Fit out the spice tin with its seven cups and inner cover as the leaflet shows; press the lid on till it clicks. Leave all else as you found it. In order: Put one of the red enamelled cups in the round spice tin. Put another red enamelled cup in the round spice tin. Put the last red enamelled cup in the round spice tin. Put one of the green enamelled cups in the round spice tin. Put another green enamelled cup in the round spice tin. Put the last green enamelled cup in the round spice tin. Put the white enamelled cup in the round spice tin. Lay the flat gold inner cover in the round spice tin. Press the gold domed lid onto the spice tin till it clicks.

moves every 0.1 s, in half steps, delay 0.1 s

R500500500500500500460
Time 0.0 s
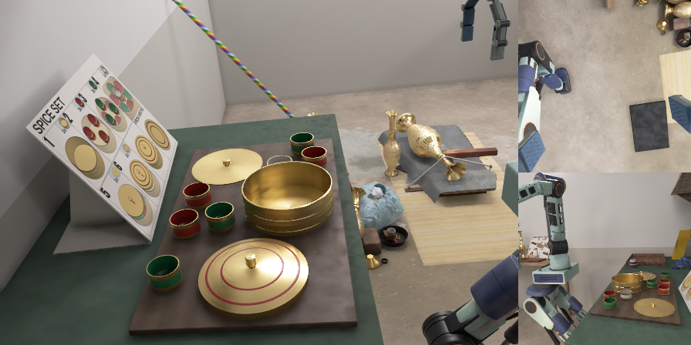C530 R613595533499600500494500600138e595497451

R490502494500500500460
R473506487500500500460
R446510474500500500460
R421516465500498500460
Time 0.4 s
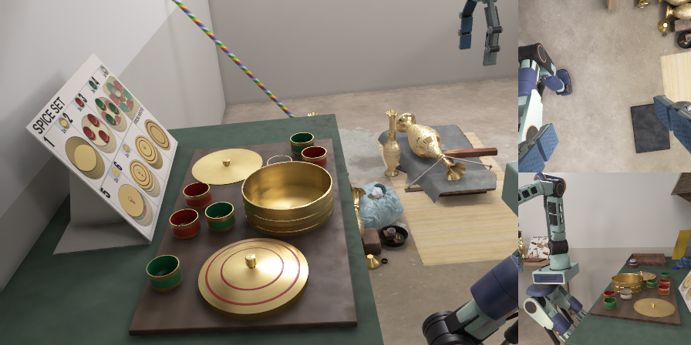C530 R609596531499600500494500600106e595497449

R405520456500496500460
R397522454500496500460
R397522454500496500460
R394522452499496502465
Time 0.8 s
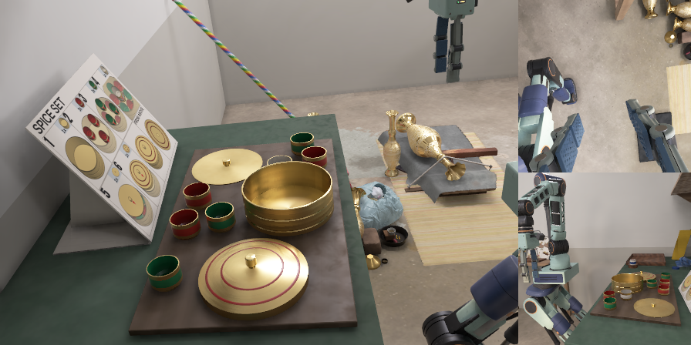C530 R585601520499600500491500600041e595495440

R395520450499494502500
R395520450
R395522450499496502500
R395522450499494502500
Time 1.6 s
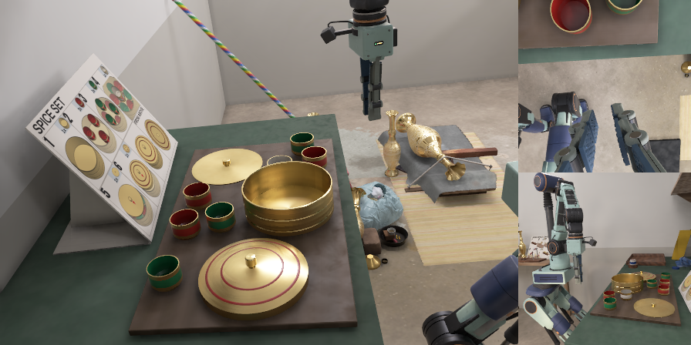C530 R542610500500600500484500599020e585496435

R397520454499496502500
R404520455499494502500
R420516462
R442510472501498503500
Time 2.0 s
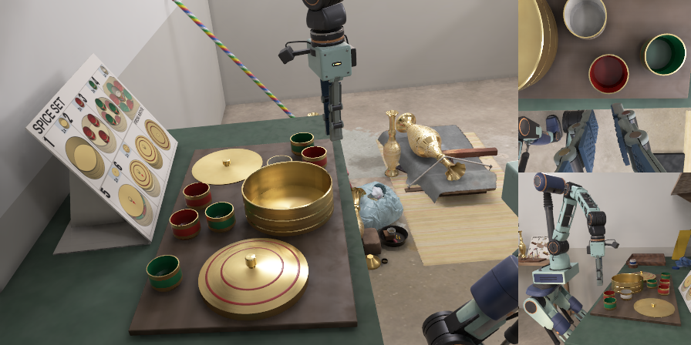C530 R521614490500600499480500598020e573501433

R470504488501498503500
R490502494
R498500499
hold
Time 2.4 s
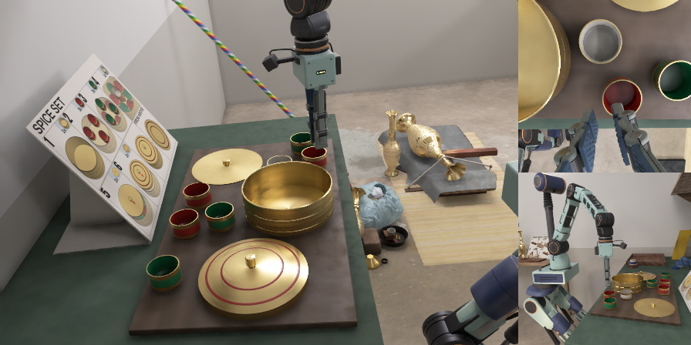C530 R515615488499600500479500598020e569503432

hold
R497508501
R491520500
R491534500
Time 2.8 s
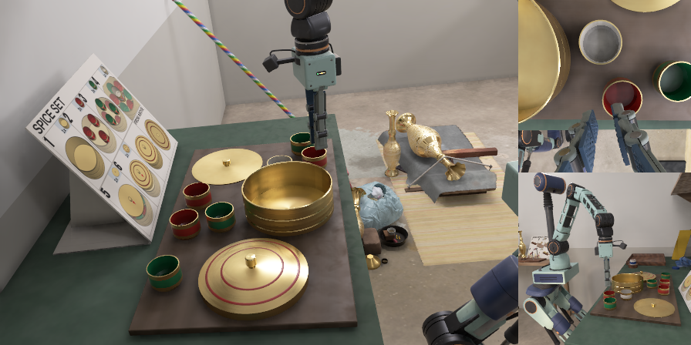C530 R514616488498600500479500598020e569503432

R496544500
R500544500
R502532501500500500479
R502518501
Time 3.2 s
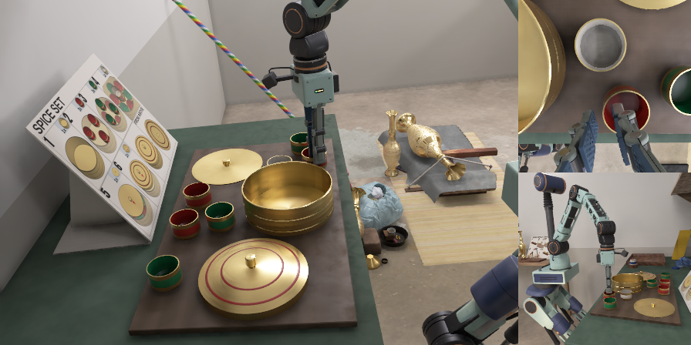C530 R514626488499600500479500598020e564506434

R500508500
hold
hold
R500486500
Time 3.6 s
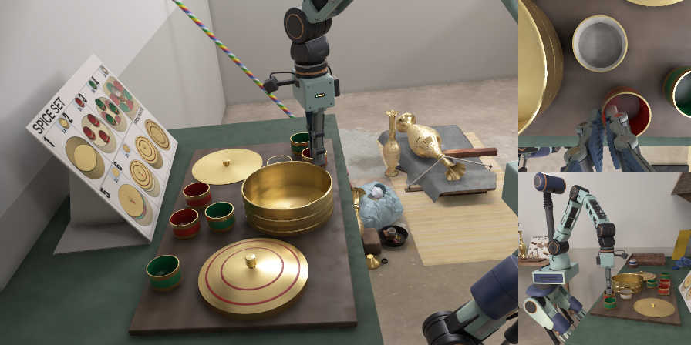C530 R514626488499600500479500598005e563506434

R500466500
R499438502
R497420498
R485420482
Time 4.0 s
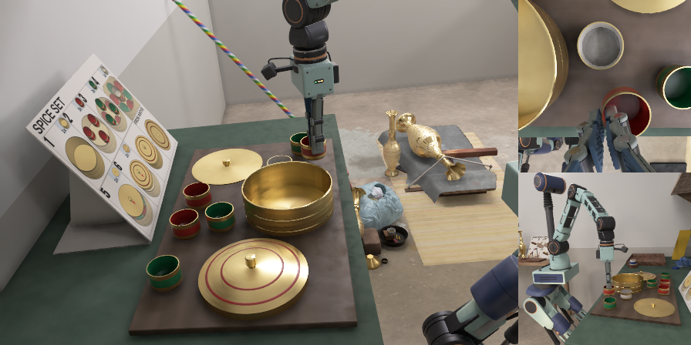C530 R513615488498600500479500598005e569503432

R468434464e512490475
R452466443
R441490430
R437506428
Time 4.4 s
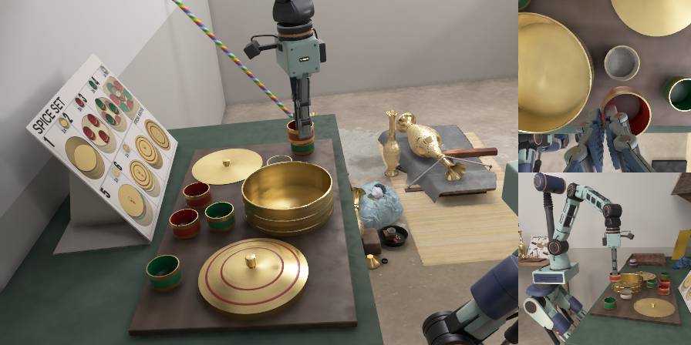C530 R504606477499600500479500598005e569502427

R435508424
R438510426
R441508430
R453506444
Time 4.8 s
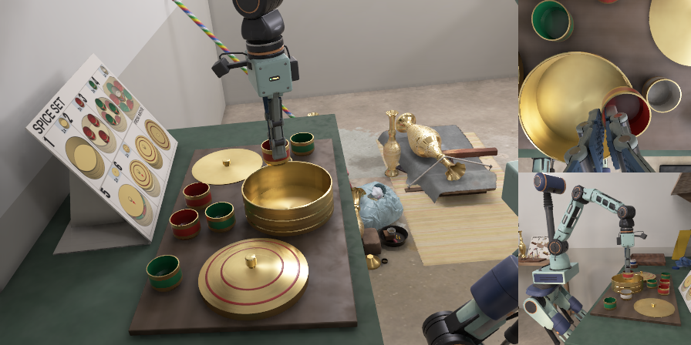C530 R492607462499600500479500598004e564505423

R471504465
R486502483
hold
hold
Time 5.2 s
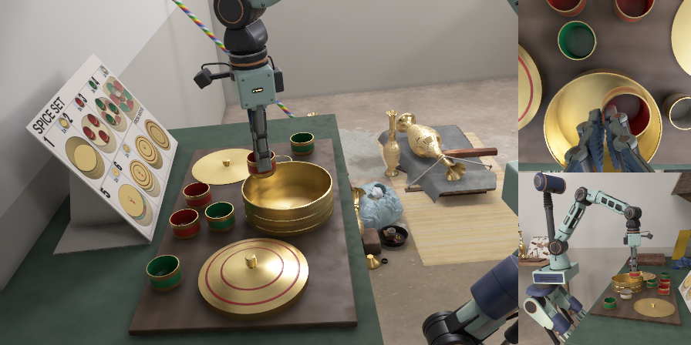C530 R486608456499600500479500598004e561507420

hold
hold
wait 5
R497510501
R497522501
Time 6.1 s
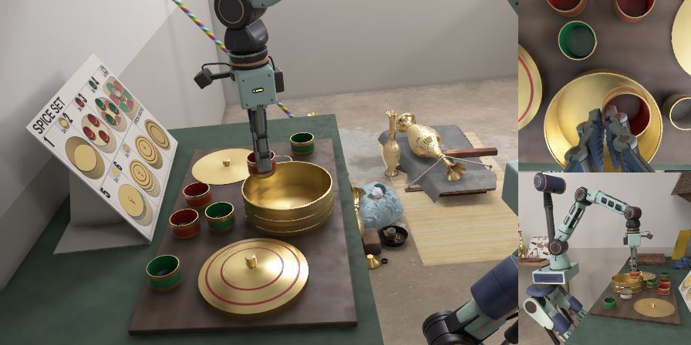C530 R486608456499600500479500598004e561507420

R496532503
R495536504
R495540504
R499540502
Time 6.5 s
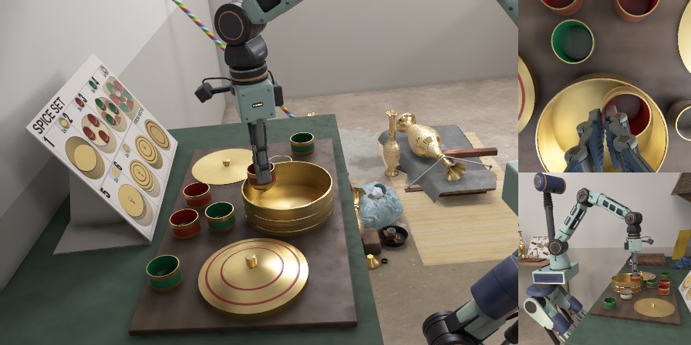C530 R485616457499600500479500598004e558509421

R500538500
R500536500
R500530500
R499520502
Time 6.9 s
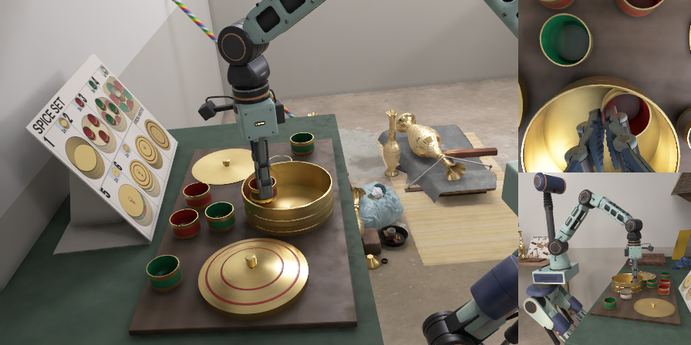C530 R485624457499600500479500598004e555511421

R499510502
hold
hold
R500500500
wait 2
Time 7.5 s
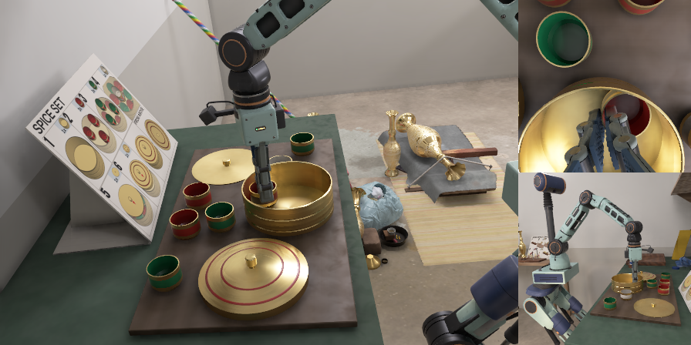C530 R485625457499600500479500598004e554512421

hold
R500500500500500500515
hold
hold
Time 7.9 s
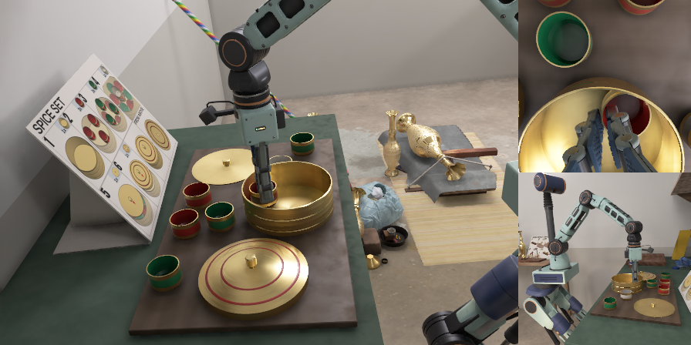C530 R485625457499600500479500598012e554512421

hold
R500496500
R500482500
R500462500
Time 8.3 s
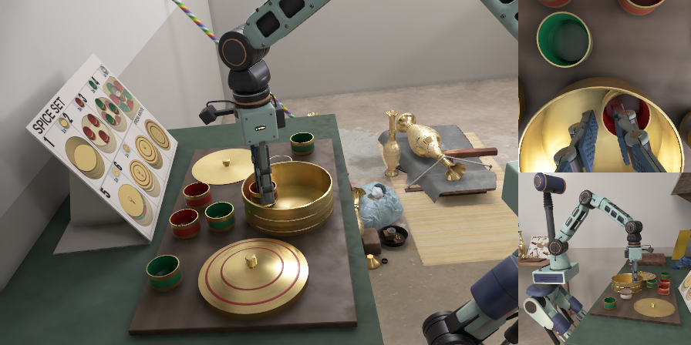C530 R485625457499600500479500598021e554512421

R494434499500504500500
R473428494500508500500
R440454489500512500500
R412486485500516500500
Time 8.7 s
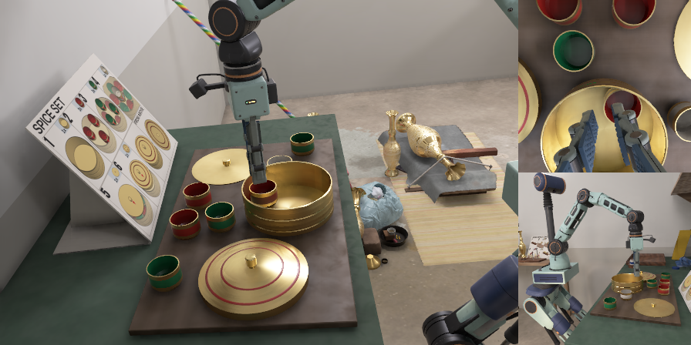C530 R481612456498600500483500599021e557510421

R399506484500518500500
R399514484500518500500
R402518486500516500500
R411516487499516502500
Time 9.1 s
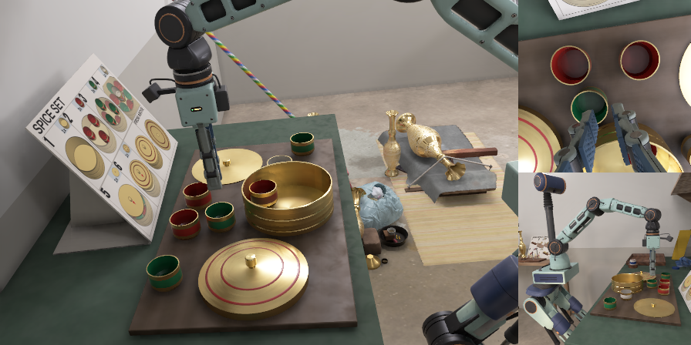C530 R460612453499600500496500600021e543523422

R432514490499514502500
R457508494499510502500
R480504498
hold
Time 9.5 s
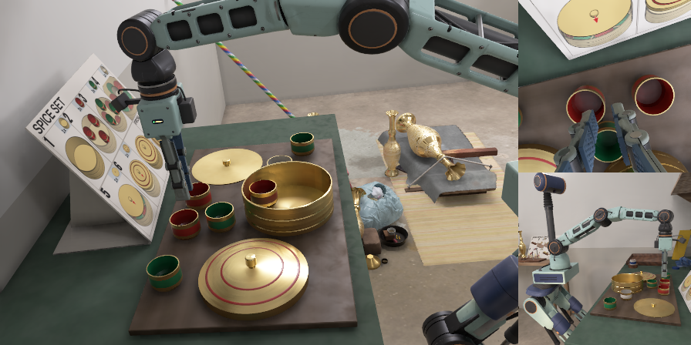C530 R448614451500600500505500600021e532539426

hold
hold
R499514497
R497528496
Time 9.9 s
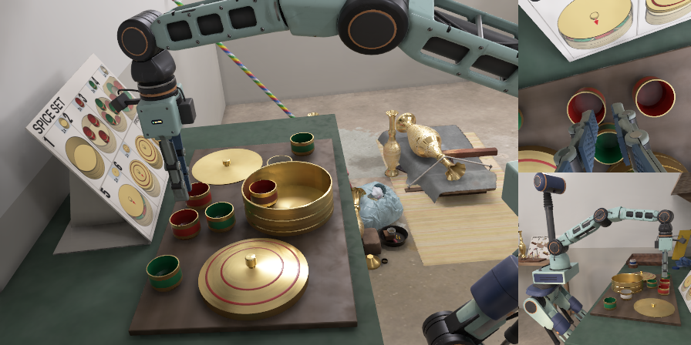C530 R448615451499600500505500600021e532540426

R498544499
R500548500
R500542500
R500526500502500501479
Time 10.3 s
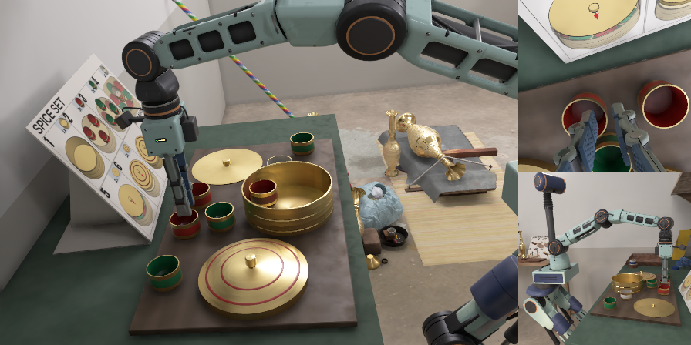C530 R447624451499600500505500600021e531541425

R502512501
R499504502
hold
hold
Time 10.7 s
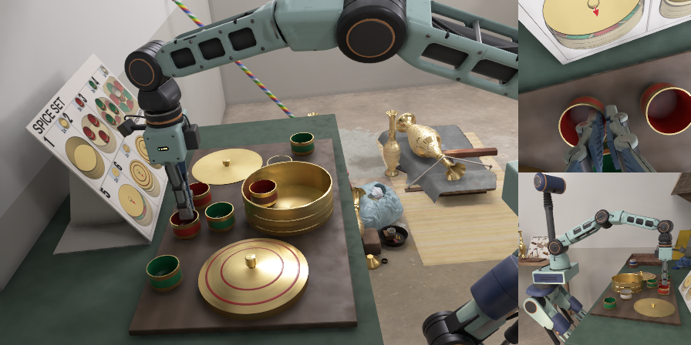C530 R447626451499600501505500600005e531542425

hold
R500484500
R500460500
R500428500
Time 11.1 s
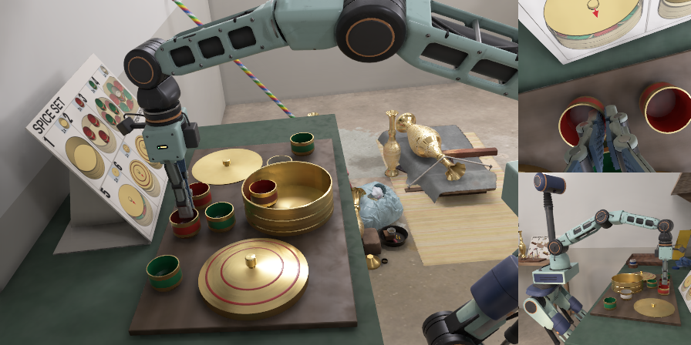C530 R447623451499600501505499600004e532541425

R507412499
R534420496e531446485
R566440493e553416468
R591470494e569404463
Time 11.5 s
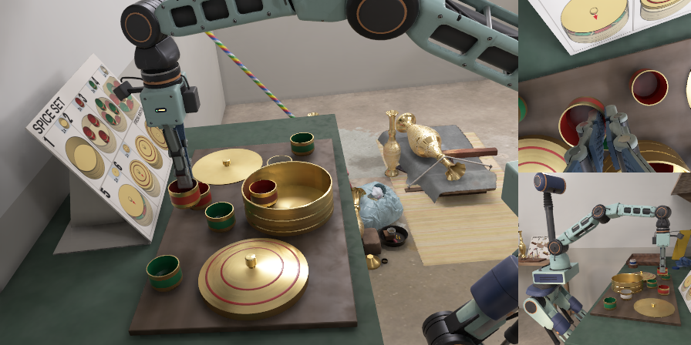C530 R452608450498600500505500600004e535534424

R602494498e575410469
R607506498499500497500
R608508496
R608508496
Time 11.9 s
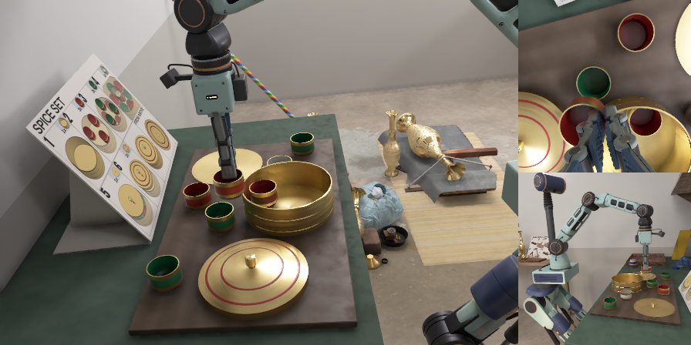C530 R474606449498600500505500600004e552514417

R601506495
R578504496
R552504497
R526504499
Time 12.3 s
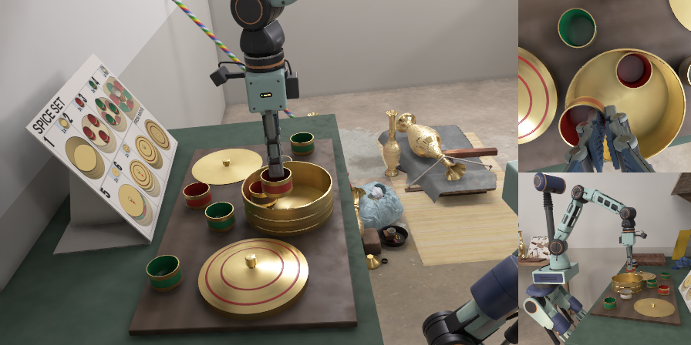C530 R494608449498600500505500600004e568503416

hold
hold
hold
R499510497
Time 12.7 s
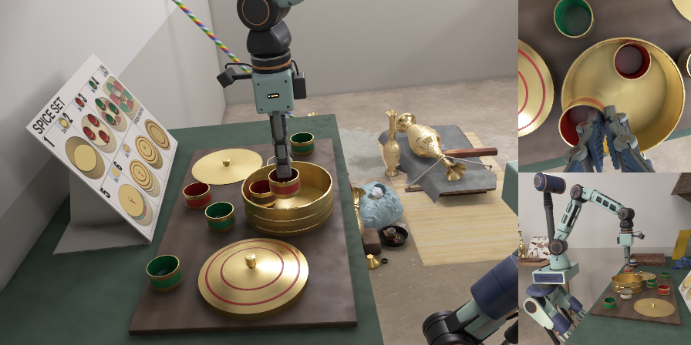C530 R496608448499600500505500600004e570502416

R500522496
R498532495
R499538493
R498540495
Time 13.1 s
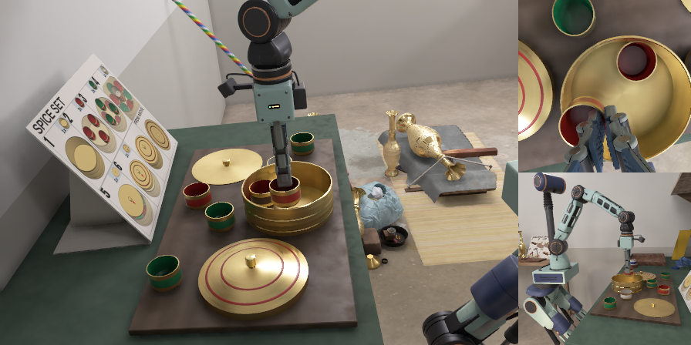C530 R495614447499600500505500600004e567503416

R499542497
R501540498
R501536498
R501528498
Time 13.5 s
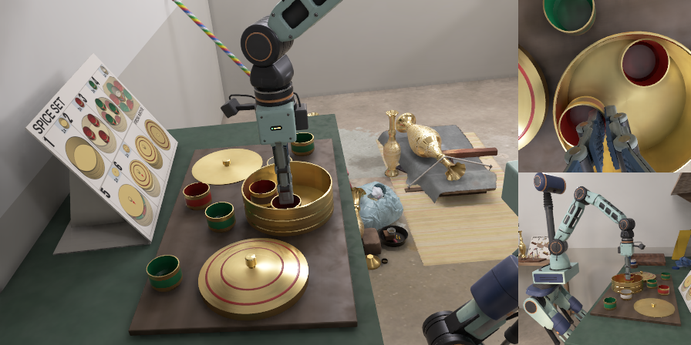C530 R495622447499600500505500600004e564505416

R500522500
R500512500
hold
hold
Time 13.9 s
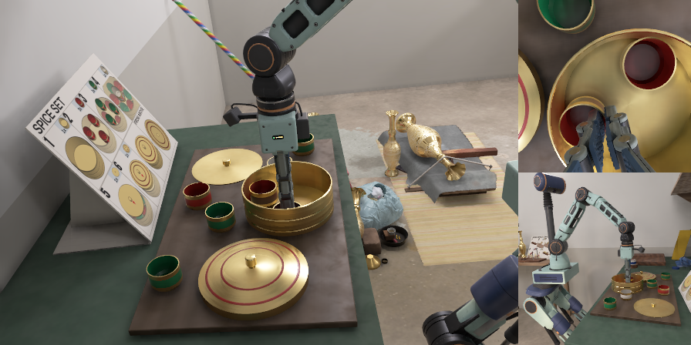C530 R495625447498600500505500600004e562506416

R500500500
hold
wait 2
R500502500500500500515
hold
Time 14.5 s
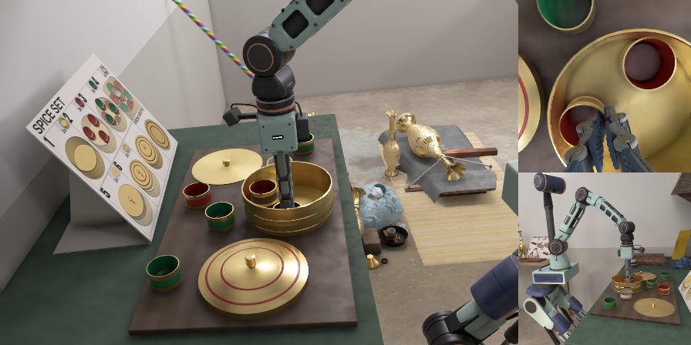C530 R495625447499600500505500600006e562506416

hold
hold
R500494500
R500480500
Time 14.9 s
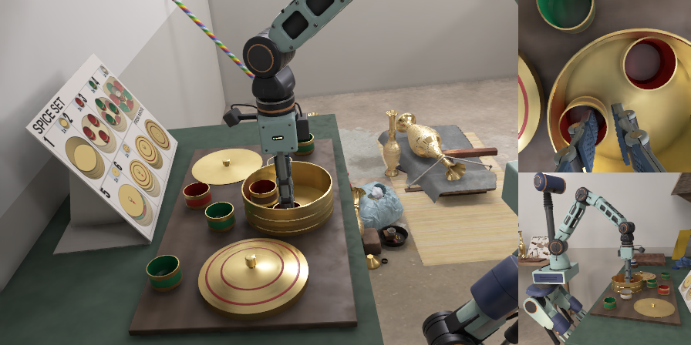C530 R495626447499600500505500600021e562506416

R499458502
R494432503500502500500
R475428509500506500500
R442452518500510500500
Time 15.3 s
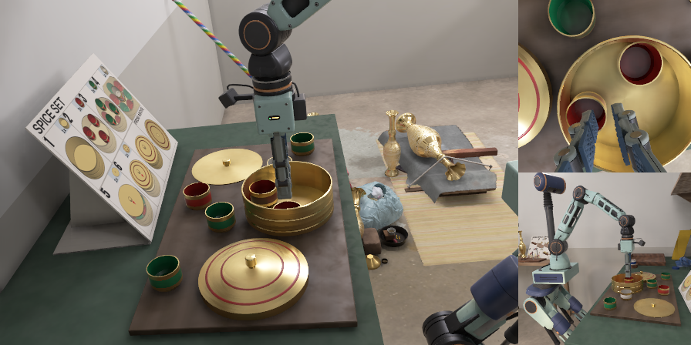C530 R493613448498600500507500600021e566504416

R415484528500512500500
R402504532498514499500
R401512534500514500500
R403516533500514500500
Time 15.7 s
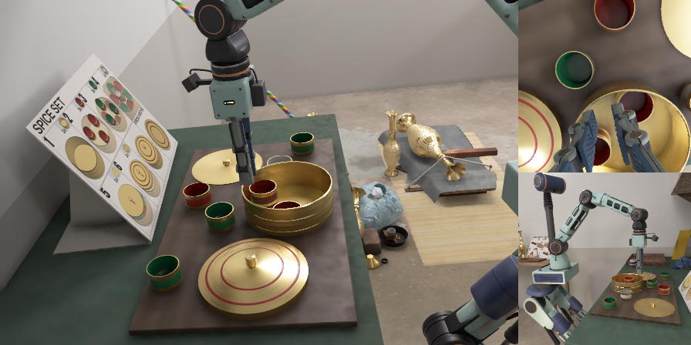C530 R476611454499600500516500599021e555511418

R404516531499514502500
R404514531501514503500
R414512530501514503500
R437510522501512503500
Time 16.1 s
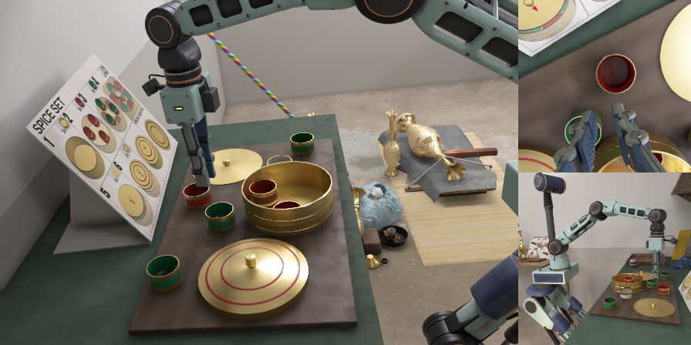C530 R456614460500600500526500597021e538530426

R460508514501508503500
R479504504
R493500501499502502500
hold
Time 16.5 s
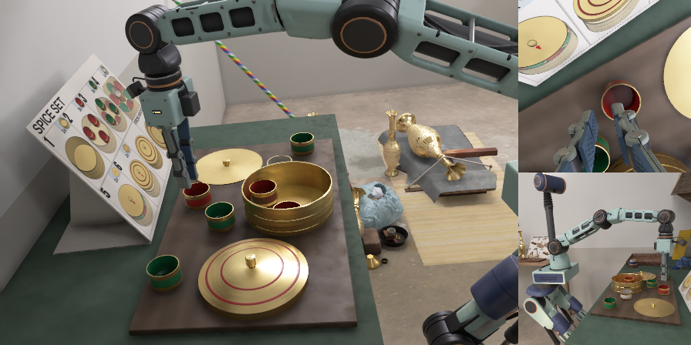C530 R449615463499600501531500595021e531543432

hold
R500514500
R498528499
R498542499
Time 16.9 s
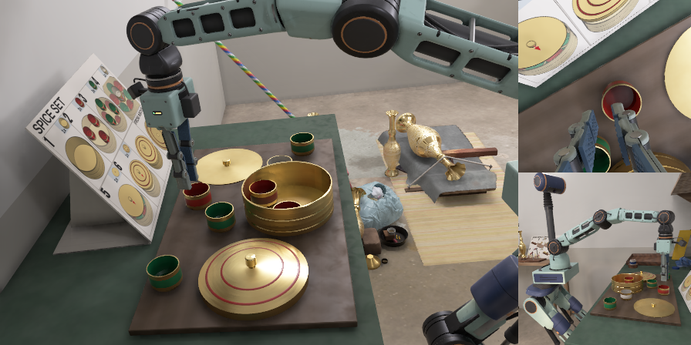C530 R449617463499600500531500595021e531543432

R501548498
R501540498
R498524499499500502479
R498512499
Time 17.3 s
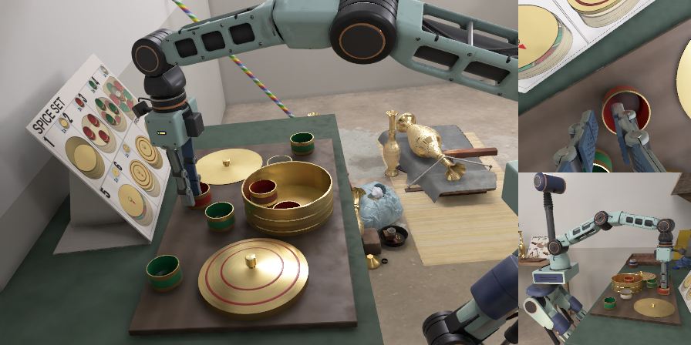C530 R449625463499600500531500595021e530544431

hold
hold
hold
hold
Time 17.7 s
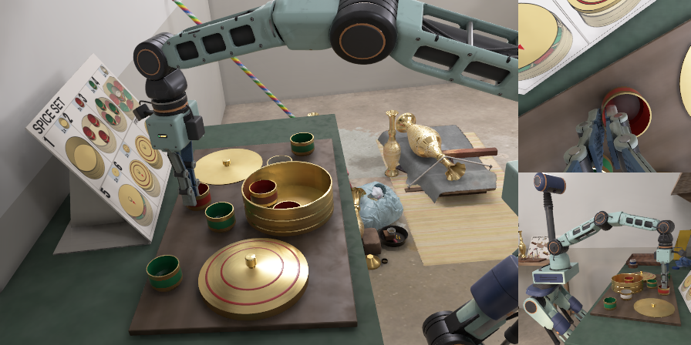C530 R448627463498600500531501595005e530544431

hold
R502482501
R502460501
R499430502
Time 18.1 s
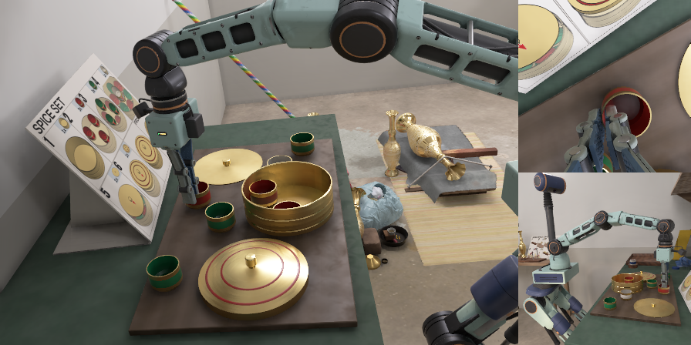C530 R448624463498600500531501595004e531544431

R504414500
R530420496501500498500e527450481
R562440491e546414459
R586470486e564400451
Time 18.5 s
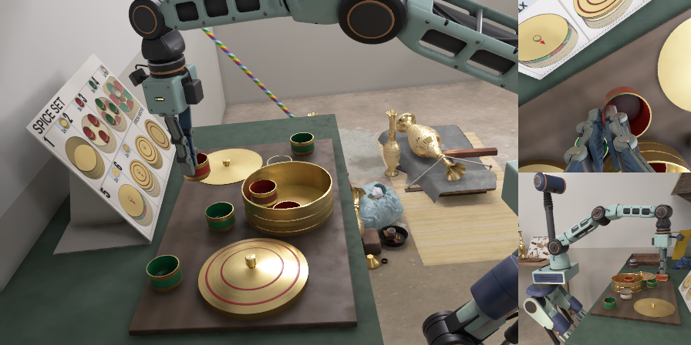C530 R453608462498600500531500595004e534537431

R601494488
R604506487
R604506487
R602506486
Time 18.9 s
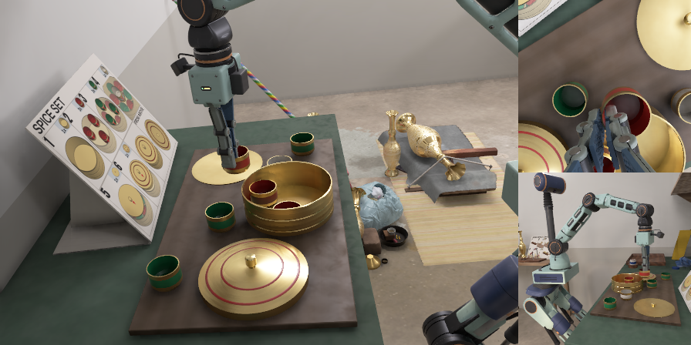C530 R474606459498600500531501595004e549516421

R604506487
R601504488
R598504489
R576504492
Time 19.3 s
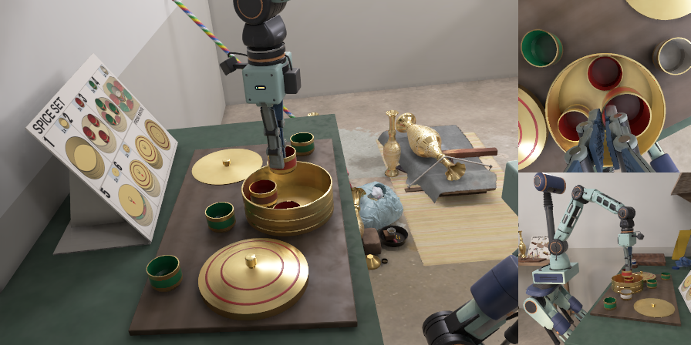C530 R496608456498600500531500595004e566503419

R552502493
R527500497
hold
hold
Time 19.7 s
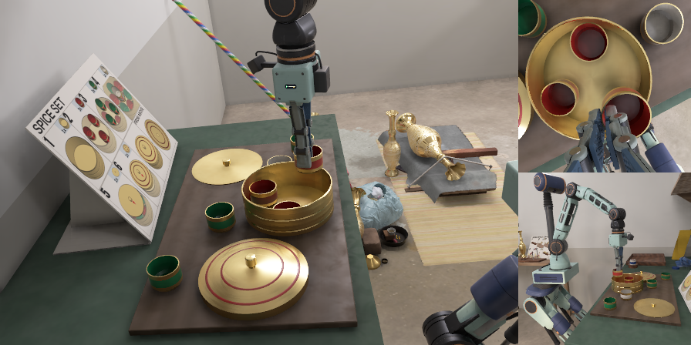C530 R506608455498600500531500595004e576498419

hold
R500510500
R503522499
R504532500
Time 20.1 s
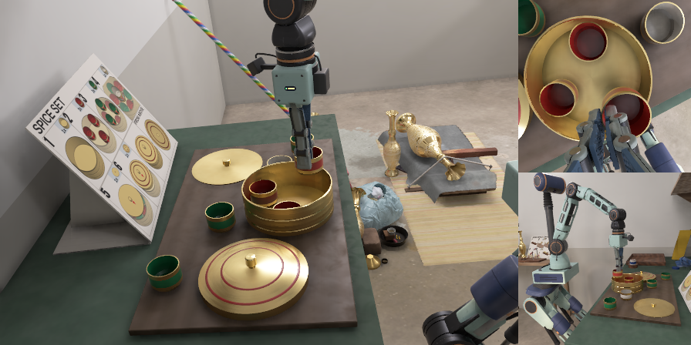C530 R506610455499600500531500595004e575499419

R505538503
R505542503
R503540504e481510494
R501538503
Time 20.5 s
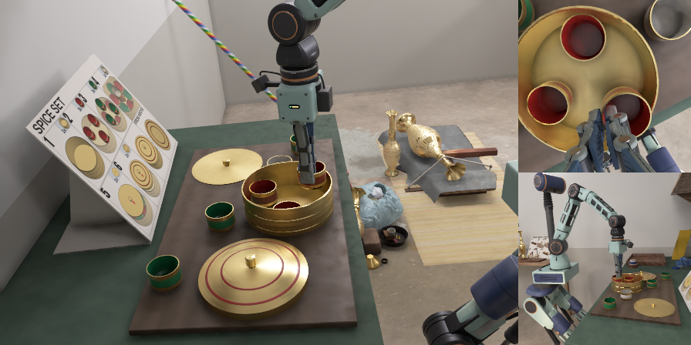C530 R507618456499600500531500595004e572500419

R502536501
R502530501
R503520499
R503510499
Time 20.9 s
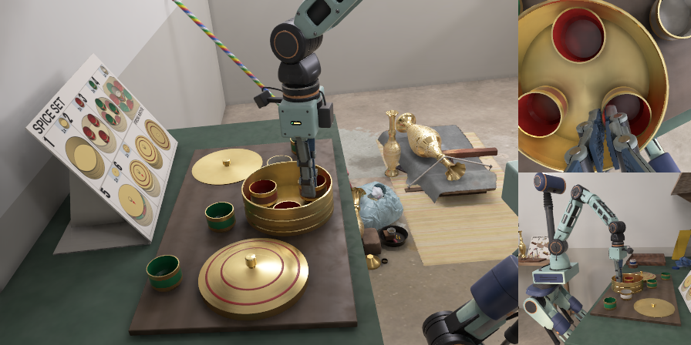C530 R507625456499600500531500595004e568502418

hold
hold
R502502501500500500515
hold
hold
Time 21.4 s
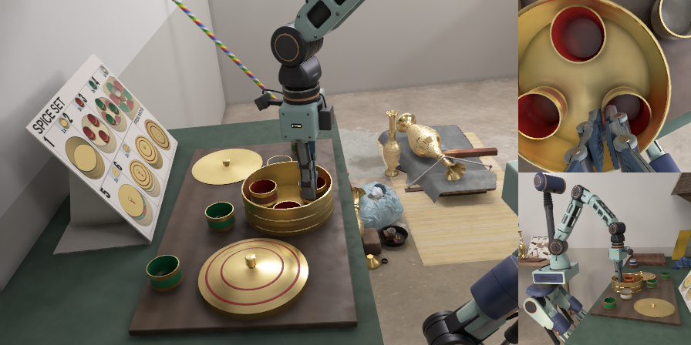C530 R507626456498600500531500595005e567503418

hold
hold
hold
R500490500
R500476500
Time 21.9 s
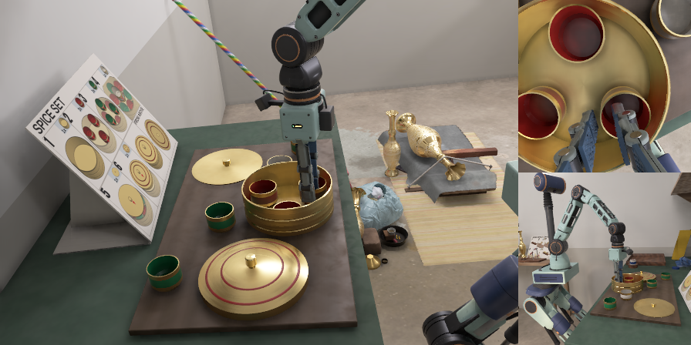C530 R507626456498600500531500595021e567503418

R497452498
R491428495
R473428483500502500500
R445454462500506500500
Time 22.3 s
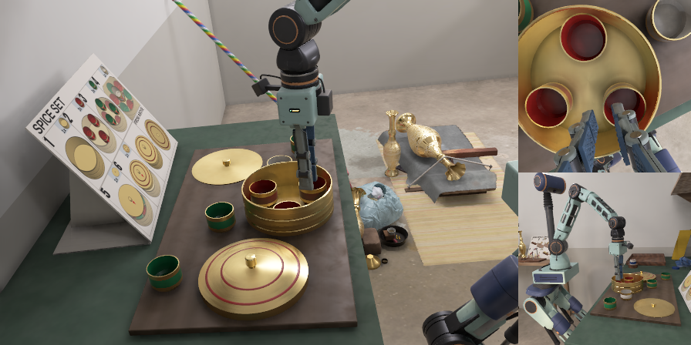C530 R506616455498600500531500595021e572500418

R422482447501510498500
R415502443499512497500
R415510443500514500500
R417512444499516502500
